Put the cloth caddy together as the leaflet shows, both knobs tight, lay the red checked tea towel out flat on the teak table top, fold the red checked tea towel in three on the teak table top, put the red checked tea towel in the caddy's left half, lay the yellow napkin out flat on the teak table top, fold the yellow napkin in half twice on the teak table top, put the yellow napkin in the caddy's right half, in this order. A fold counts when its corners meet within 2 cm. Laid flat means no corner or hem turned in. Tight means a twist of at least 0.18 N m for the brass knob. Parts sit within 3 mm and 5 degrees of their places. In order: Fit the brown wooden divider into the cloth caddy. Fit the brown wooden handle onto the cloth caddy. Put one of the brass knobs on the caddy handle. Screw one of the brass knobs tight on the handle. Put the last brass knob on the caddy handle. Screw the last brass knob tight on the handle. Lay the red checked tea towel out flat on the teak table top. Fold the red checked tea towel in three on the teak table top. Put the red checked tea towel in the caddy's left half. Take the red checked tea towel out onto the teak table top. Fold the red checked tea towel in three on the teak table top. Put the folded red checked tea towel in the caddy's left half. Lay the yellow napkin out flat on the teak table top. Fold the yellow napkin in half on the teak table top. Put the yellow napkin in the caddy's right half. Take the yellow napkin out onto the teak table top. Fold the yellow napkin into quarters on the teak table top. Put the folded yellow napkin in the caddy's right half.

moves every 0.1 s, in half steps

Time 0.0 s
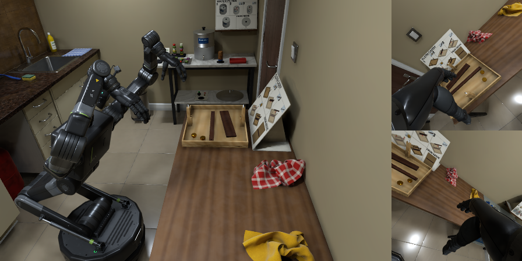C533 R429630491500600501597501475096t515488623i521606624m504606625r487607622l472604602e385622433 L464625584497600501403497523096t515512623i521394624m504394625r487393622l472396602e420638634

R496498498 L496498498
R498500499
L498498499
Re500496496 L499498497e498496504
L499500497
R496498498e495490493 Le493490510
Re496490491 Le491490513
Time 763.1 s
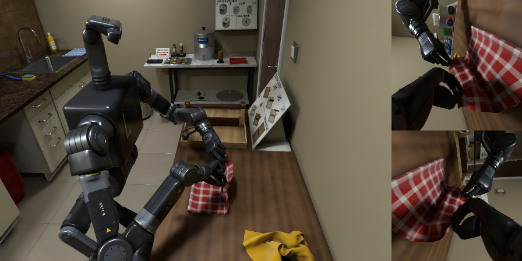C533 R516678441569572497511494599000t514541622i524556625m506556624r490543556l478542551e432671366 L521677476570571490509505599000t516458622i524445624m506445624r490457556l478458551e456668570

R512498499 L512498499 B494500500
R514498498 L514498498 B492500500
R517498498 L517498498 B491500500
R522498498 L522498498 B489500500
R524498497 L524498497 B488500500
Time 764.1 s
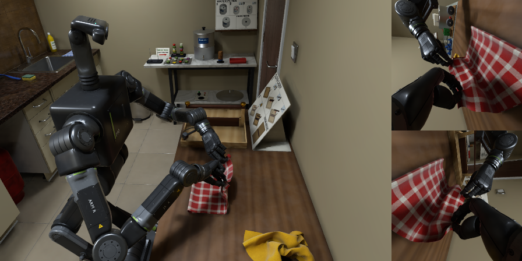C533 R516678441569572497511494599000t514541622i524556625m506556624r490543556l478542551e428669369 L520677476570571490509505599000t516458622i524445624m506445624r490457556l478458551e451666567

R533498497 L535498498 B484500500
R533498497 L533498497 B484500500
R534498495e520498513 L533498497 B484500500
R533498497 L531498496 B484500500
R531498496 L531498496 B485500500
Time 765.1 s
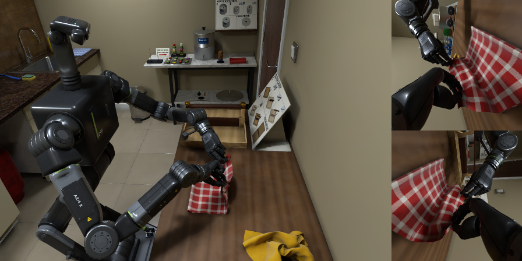C533 R516678441570572497511494599000t514541622i524556625m506556624r490543556l478542551e421667375 L520677476570571490509505599000t516458622i524445624m506445624r490457556l478458551e444663563

R517498498 L517498498 B491500499
R514498498 L514498498 B492500499
R512498499 L511496497 B494500500
R507496499 L507496499 B496500501
L504498500
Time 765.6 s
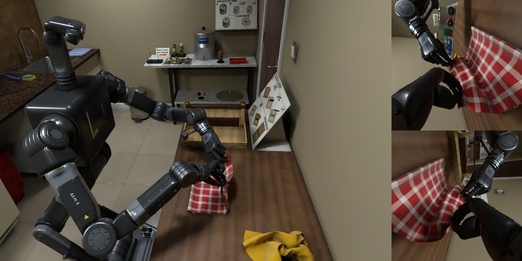C533 R516678441570571497511494599000t514541622i524556625m506556624r490543556l478542551e420666377 L520677476570571490509505599000t516458622i524445624m506445624r490457556l478458551e442662562

hold
R500498500 L500498500
hold
hold
hold
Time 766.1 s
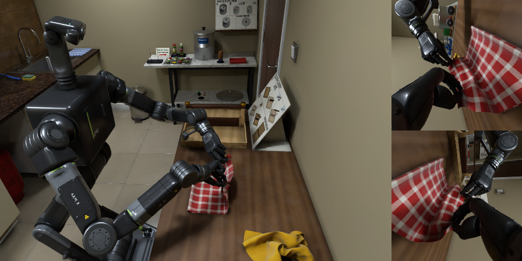C533 R516678441570571497511494599000t514541622i524556625m506556624r490543556l478542551e420666377 L521677476570571490509505599000t516458622i524445624m506445624r490457556l478458551e442662562

R493498501499500497500 L493498501499500497500
R487500502500502496500 L486500502500498496500
R480502503499502493500 L478502502499496493500
R475502505499502493500 L474504502500496491500
R470504505498504490500 L471508503498496490500
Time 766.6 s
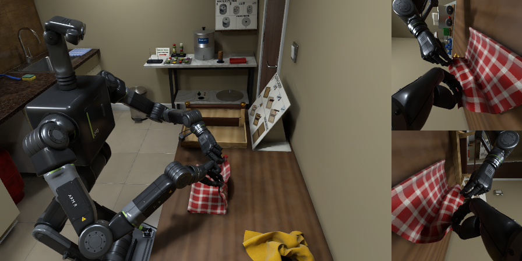C533 R512678442573568496512494599000t514541622i524556625m506556624r490543556l478542551e417667376 L517678476574567491507505600000t516458622i524445624m506445624r490457556l478458551e439664563

R468506506499504488500 L470506505499496488500
R468508506498504487500 L468508506500494487500
R468508506498504487500m499494498 L469508504498494486500
R469508507499504488500 L470510502498494487500
R469510507498504490500 L471510503498496487500
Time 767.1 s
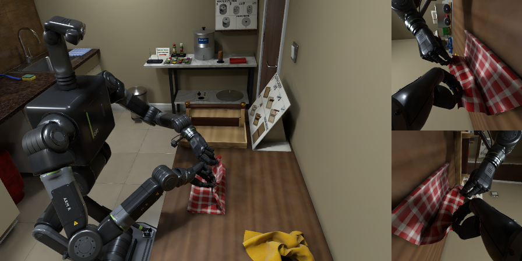C533 R505680443579560492515493599000t514541622i524556625m506555624r490543556l478542551e407672376 L510680477581559494503506600000t516458622i524445624m506445624r490457556l478458551e430670566

R472512506497504489500t503512496 L471512503499494488500
R472514506498504487500i499494498m500494497 L473512504500494487500
R473516504498504487500 L472514501500492487500
R473518504498506487500i498493498 L474516502500492487500
R473520504498506487500 L474518502499492488500
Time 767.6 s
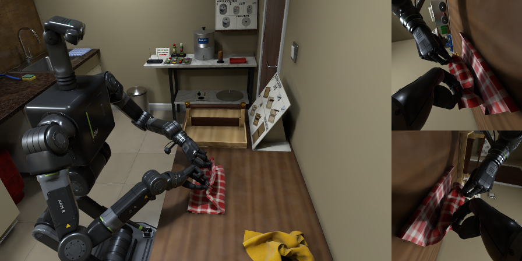C533 R499684444585552487518494598000t514541623i523556625m506555624r490543556l478542551e397677378 L503683478587549499498506600000t516458622i524445624m506445624r490457556l478458551e418676565

R473520504498506487500m500493497 L478520504499492488500
R476520503498506487500t503513495 L478522502500492487500
R476522503498506487500 L478522500500492487500
R478522504497506485500i499492497 L477524501502490483500
R478522504496508482500 L477524501501490480500
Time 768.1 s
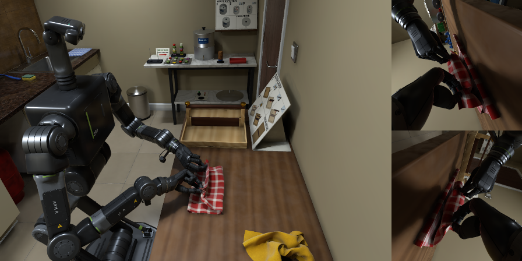C533 R493689445589541482522493597000t514541623i523555625m507555624r490543556l478542551e384682384 L498689479592538506491507599000t516458622i524445624m506445624r490457556l478458551e404682560

R478524502495508479500 L479524501502490479500
R480524503494506477500m499493497 L485522499502492479500
R485520503493506478500 L489520499501494480500
R489516503494504481500 L491516500501496480500
R494512503497502485500 L493512501501496485500
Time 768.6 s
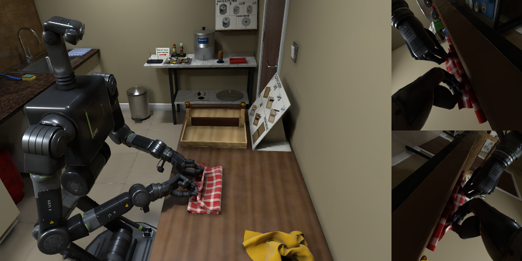C533 R489693445594524476526493596000t514541623i523555625m507555625r490543556l478542551e370686394 L494693479597522511487507599000t516458622i524445624m506445624r490457556l478458551e388687551

R497510501497502489500 L496508500501498489500
R498506499 L500504500501498494500
hold
hold
hold
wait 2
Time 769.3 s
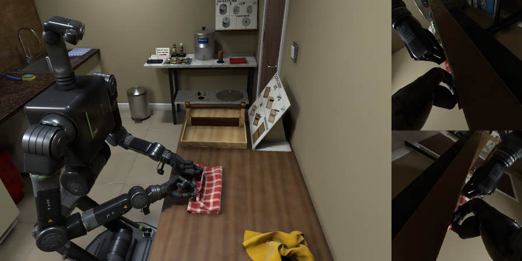C533 R488694445595520475526494596000t514541623i523555625m507555625r490543556l478542551e367686397 L493694479598518512486507599000t516458622i524445624m506445624r490457556l478458551e384687548

R506500501 L505500498
hold
R504500500
hold
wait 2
R503500499 L503498499499500502500
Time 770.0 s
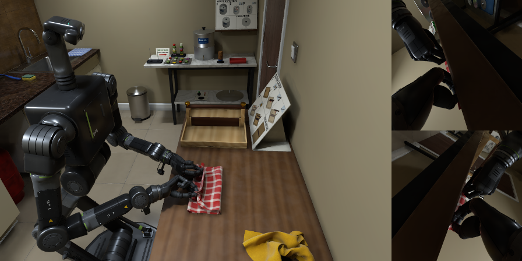C533 R488694445595520475526494596000t514541623i523555625m507555625r490543556l478542551e368686397 L494694479598518512486507599000t516458622i524445624m506445624r490457556l478458551e385687548

R504498500501500503500 L504498500500500504500
R509498500502500505500 L507496499499500506500
R512496499504498509500 L511496501500502509500
R514494498503498511500 L513494500498502512500
R514494498503498511500 L513494500500502513500
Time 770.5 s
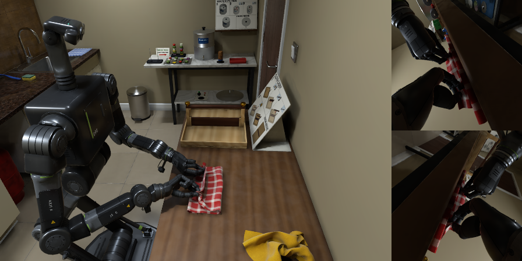C533 R491694445594526477526493596000t514541623i523555625m507555625r490543556l478542551e372686394 L496693479596525511487508599000t516458622i524445624m506445624r490457556l478458551e389687551

R513494500503500511500 L510494498500500513500
R509496500503500508500 L507496499500500509500
R506496501502500505500 L505496498499500506500
hold
hold
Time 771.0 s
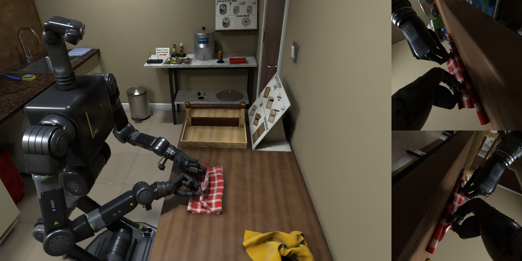C533 R492693445592531477526493596000t514541623i523555625m507555625r490543556l478542551e376686392 L497692479595531511486507599000t516458622i524445624m506445624r490457556l478458551e394686553

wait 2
L502500501
R501500498t502510497i499494498m499495498
R498502499499500497500t502508498i499495498m499496498 L499502502500500496500
R496504498498500495500t502507498i499496498 L496504503500500491500t500493498i499504499m500504499
R492508498497500489500t502503499i499498499m500498499r500498502l501499502 L494506503501500489500t500495499i499503499m500503499
R488508496496500487500t501495501i500503500m500503500r500498507l501498505 L492504507502500488500m500502499
R486508497497500485500t501491501i500506500m500507500r500498506l501498507 L491506509501500485500t499500500i500500499m501500500r500501502l500500501
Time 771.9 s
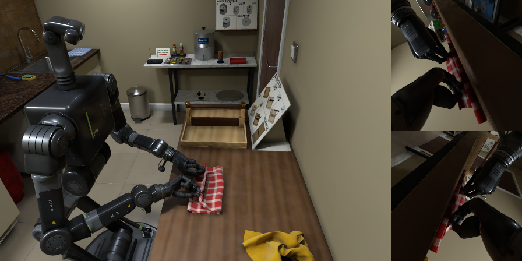C533 R490694445594525477526493596001t514540623i523556625m506556625r490542558l479540553e372686394 L496693480596524511487507599000t516458622i523444625m506444624r490457556l478458551e390686552

R483506493497500485500m500506500l500499506 L487508511502500483500t499507501i500496500m500495500r500502506l501502506
R480506492496500487500t500490500i500509500m500509500r500500502 L485508512502502483500t499514502i500490501m500490501l501502505
R478504491495500488500t500496500i500503500m500503500r500500502 L483506516502502488500t499510502i500494501m500494501r500501504l500501503
R480504492497498492500t500492500i500507500m500507500r500500502l500500501 L481502515500504491500t500511501i500492501m500492501r500500502l500500502
R480502492498496495500t500496500i500503500m500503500r500500502 L481500515501506494500t500504500i500497500m500497500r500500502
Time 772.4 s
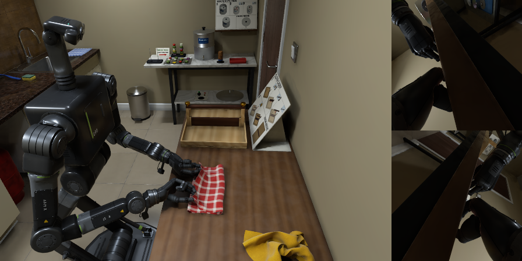C533 R485695443596514477524493597022t515529624i523565625m506565625r490541564l479539559e364685395 L491694483599512510489507599020t515470624i523436625m506436625r490459562l478460556e381686552

R480500492499494497500t500493500i500507500m500507500 L482498513500506496500t500508500i500492500m500492500r500500502
R479498493t500497500i500503500m500503500r500499501 L483498511499506497500t500502500i500498500m500498500r500500502l500500502
R479498496501496498500t500494500i500506500m500506500r500499501 L481498510500508500500t500506500i500494500m500494500r500500502
R479496496500496500500 L480498512500508500500t500505500i500496500m500496500
R481496497501494503500 L481496510501508503500i500496500r500501501
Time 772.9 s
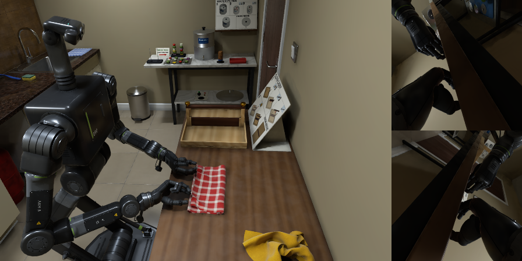C533 R480695441597512481520493598038t514521624i524573625m506574625r490540566l479539559e359683391 L486694486599510503496507600036t515478624i523428626m506427625r490459565l478460559e379683559

R481494497500494504500 L482494509500506504500
R481492497502496505500 L483492507501506507500r500501501
R480492499501496507500 L482492509501506507500
R482492500502496505500 L483490507500506504500
R485492499500496504500 L486492506500504504500
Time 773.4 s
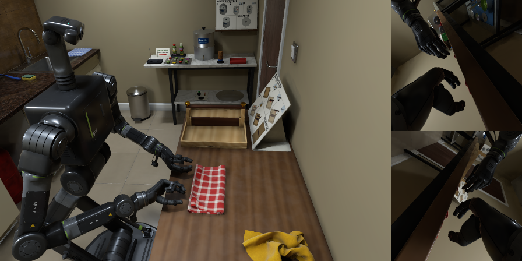C533 R474693441597517485517493598040t514519624i524574625m506575625r490540566l479539559e357679384 L481692488599515498501507600040t515481624i524426626m506426625r490460566l478460559e379679568

R489492499 L489494503500504504500
R495494497501498503500 L494496503
hold
L500498500
R502500501
hold
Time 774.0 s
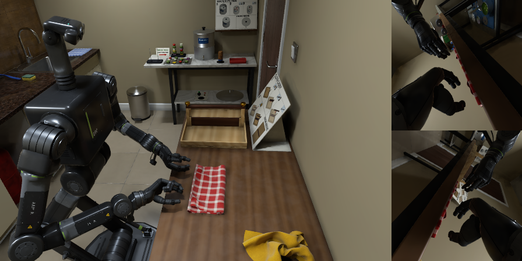C533 R473692441597518486515493599040t514519624i524574625m506575625r490540566l479539559e357678382 L479691488599516496503507600040t515481624i524426626m506426625r490460566l478460559e379677571

Rt501500500m500499500 Lt500499500
R503496499500502504500 L504496500500498504500
R505492498504506509500t500501500 L504492500497496510500i500501500m500501500
R508484497508510515500t500503500 L505486498496492516500t500499500
R508478497510512519500t500501500 L505482498495488522500t500498500i500502500m500502500
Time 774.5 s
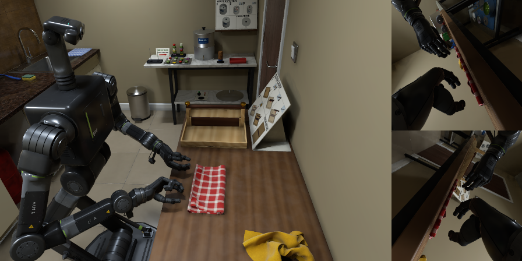C533 R473691441595526483520491597038t515521624i524574625m506574625r490540566l479539559e357679383 L480690488597524500498509600038t515480624i523427626m506427625r490460566l478460559e381678571

R509474496512514524500t500501500 L507478499492486528500t500496500r500500499
R512474495514516530500t500506499i500497500m500497500r500500499l500500499e518516525 L507478499491484531500t500499500r500499500
R512474495516516531500t500502500r500500501l500499500 L510478498491482534500t500498500i500502500m500501500
R513476498516518531500t500502500i500499500m500499500r500501500 L510476498491482534500t501494499i500504499m500504499r500500499l501500499
R513480496516518531500t500498501m500500501r500500501l500500501 L511478501491484534500t501500500i500501500m500501500r500501500l501501501
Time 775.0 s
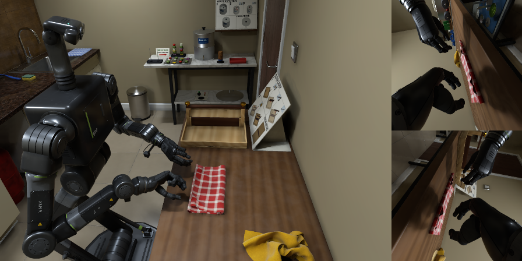C533 R475686439582551475537486592033t515524624i523572625m506571625r490540566l479539559e363683389 L481685489586549510481514597029t515475624i523431625m506430625r490460566l479460559e386680567

R513484496516518531500 L511482501491484534500t500496500i500502500m500502500r500500499l500501500
R513488496517518527500t500505499i500497500m500497499r500500499l500501499 L512486499489482530500t500501500i500500501r500500501l500500501
R515490497522518523500t500503500m500496500r499500500l501500500 L512490499483480527500t500498500i500501500
R516492495524520519500i500496500r499500500 L512492499480480526500t499500500i500501500
R514494494526520520500i500501500m501500500r500500501 L515492501480480526500t500498500i500502500m500501500
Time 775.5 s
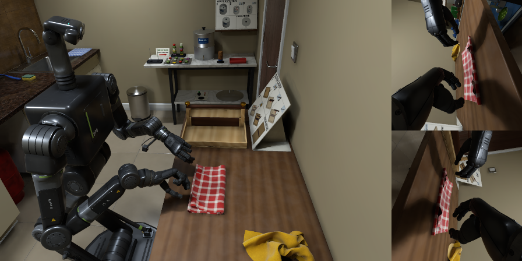C533 R478684438565571474554480582028t515526624i523569625m506568626r490540566l479539560e371687399 L484683489569571514462519591028t515474624i523432625m506431625r490460566l479461560e393684558

R514494494526520520500t500506499i500498500m500497499r500500499l500500499e529510531 L515494501481480524500t499500500e513516453
R515494497527520518500t500502500i500497500m500497500r501500500l499500500e536506514 L517494502479480523500t500498500i500502500
R515496497527520518500t500502500i500499500m500499500l499500500e540502501 L516496499478480525500t500493499i500504499m500503499r500500498l500500498
R516496495524520519500t500498500l500500501e542498493 L516494499480480526500t500498500i500502500m500503500r500500499l500501500
R517496493524520519500t500499500i500501500m500499500l501500500e541496490 L518494500480478526500t500498500i500503500m500501500l500501500
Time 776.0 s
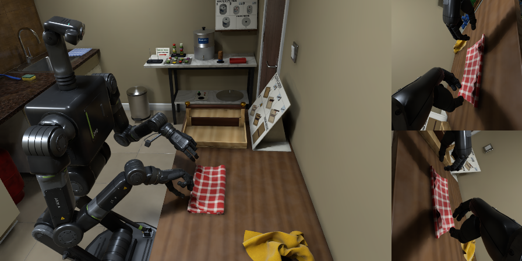C533 R481684437548586482571474566025t515528624i524568625m506567625r491540566l478539560e380688402 L487683490550586510443524578020t515469624i523435625m506434625r490460565l479461559e397688547

R517496493526520520500t500504499i500498500m500497499r499500499l501500499e540496489 L518496500481478524500t500502501i500500501r500500501l500500501e527502469
R517498493526520520500t500502500m500497500r499500500l501500500 L518498500481480524500t500501500i500501500m500500501e535498489
R517496493526522520500t500502500i500496500m500498500e535498502 L520498501481480524500t501495499i500503499m500503499r500500499l500499499e542494502
R516496495527520518500i500496501e535494493 L521496504478480525500t500499500i500501499m500503500r501500500l501500500e542492506
R517496493525520517500i500501500e536492483 L519496503478480525500t500498500i500502500m500501500r501500500e539492507
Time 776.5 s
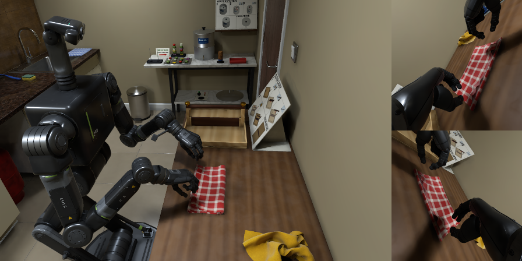C533 R484684436531595495585475546019t515530624i524564626m506564625r490540566l479539560e389687401 L491683490530595501425523562016t515468624i523438625m506436625r490460565l479461559e405687544

R517498493522518518500t501507499i500498499m500497499r500500498l500500498 L518496500482482522500t500502501i500500501r500500501l500500501
R514498494520518517500t500502501i500498500m500498501r501500500l499500500e529494497 L516498499483482520500t500499500i500499500m500501500
R512496495518514514500t500501500i500497500m500499500l500500499 L513498500486486518500t500494499i500502499m500503499r499500499l500500499e519496490
R507496495513510509500t499498501i500501501m500500501r500500501l500500501 L511498501489490512500t500499500i500501500m501500500r499500500l500500499e519494503
R504498497509506505500i500499500 L506498501495494506500t500497499i500503500m500501500r500500499
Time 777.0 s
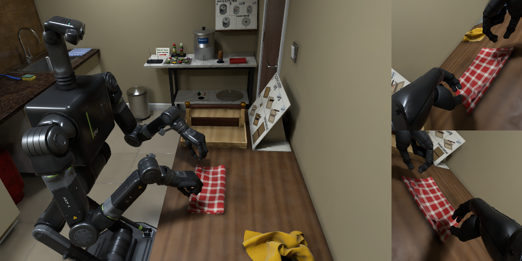C533 R487683435519598507592479532015t515532624i524563625m506562625r490540566l479539559e395686400 L494683490516598492415518550013t515466624i524439625m507437625r490460566l479461559e411686543

Lt500503501i500499501r500500501l500500501
R500498500 Li500499500
hold
Lt500501500
hold
L500500500
R498500499
L497500501
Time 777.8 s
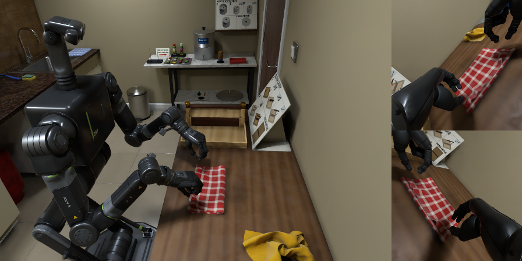C533 R486683435519598508593479531015t515532625i524562625m506562626r490540566l478539560e395686401 L494683490516598491415518549015t515468624i524438625m506438625r490460566l479461560e412686543

hold
R500498500
hold
hold
R523504499498500504500t500501500i500499500m500499500 L522504496503500504500t500499500
R545510496496500507500t500502500i500498500m500498500e547484484 L544508494503500506500t500494498i500503499m500502499r500500498l500500499
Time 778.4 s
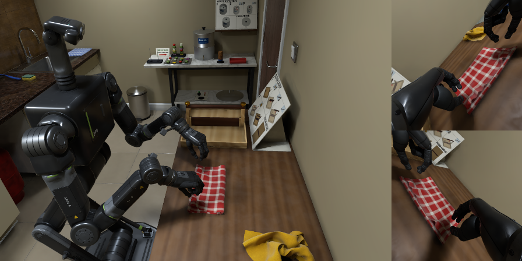C533 R489684435518598507593481531014t515532625i524561625m506561626r490540566l478539560e397686401 L496683490515599492414516549015t515468624i524438625m506438625r490460566l479461560e413686542

R559514495497500510500t501505499m500497499 L559512490504500509500t500498500i500502500m500501500r501500500e560478502
R560516493498500508500t500503500i500498500m500498500 L561514491504500509500t500498500i500501500e562474514
R558514497498500508500t500504499m500498499 L560514493505500507500t501495498i500502499m500502499r500500499l500500499
R554512496496500507500t500507498i500497499m500497499r500501498l501500498e552478491 L556512493503500506500t500498500i500503500m500504500r499500500l500500501
R552510496496500507500t500501500i500499500m500499500r500501500l501500500 L554510492503500506500i500501500m500501500l501500500
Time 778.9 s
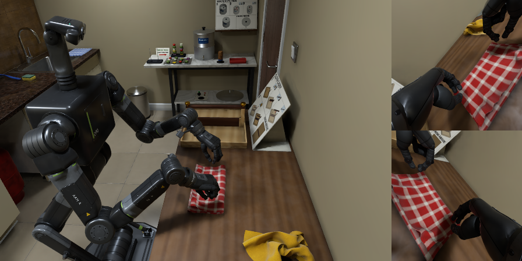C533 R503688433510599504594489532004t515539623i524558625m506557624r490540565l479539559e410681399 L511687488507600496414508550006t516462623i524442625m506441624r490460565l478461559e427680542

R551514493496500507500t500503499i500498499m500498499r500500499l500500499 L555512490503500506500t500495499i499502500m500502500r500499498l501500499
R546520495498500508500t500497502i500499501m500500501r500500501l500500501e539478491 L545518492503500506500t500502501i500499501m500499501r500500501l501500500e542476497
R538526497499500506500t500497501e533476481 L536524496504500505500t500497499i500502500m500502500r501500500e535476511
R530528495497500505500r500500501 L530528500504500505500t499503501i501500500m500501500r500500501l500500501
R524526497497500505500t500499500 L525526495503500504500t500498499i500502499
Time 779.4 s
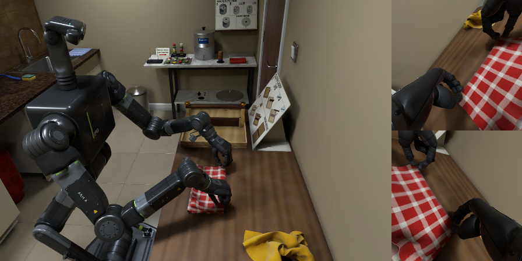C533 R513694432504600502595496532006t515536625i524557626m506557626r490540566l479539559e420675396 L521693487501600500413501550004t515462623i524443625m506442625r490460566l479461559e437674541

R513520498 L513522498503500504500t500503501i500499500
R500514500 L500516500t500502501m500500501
R491512500 L492512503i500499501
R488510501 L487512502
R490508502 L490508502
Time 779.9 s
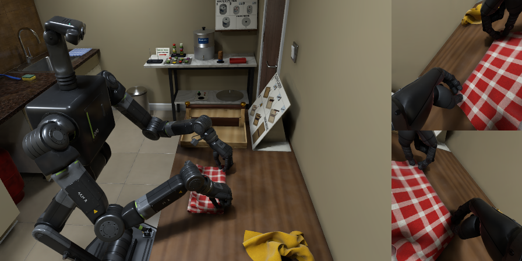C533 R513698432503600501595497532006t515536625i524557626m506557626r490540566l479539559e420676397 L521698487500600501413500550007t515464624i524442626m506442626r490460566l479461559e436675540

R491506500 L490506502
R491506500 L492504503
R491504500 L492504503
R491504500 L490504502
R491504500 L490504502
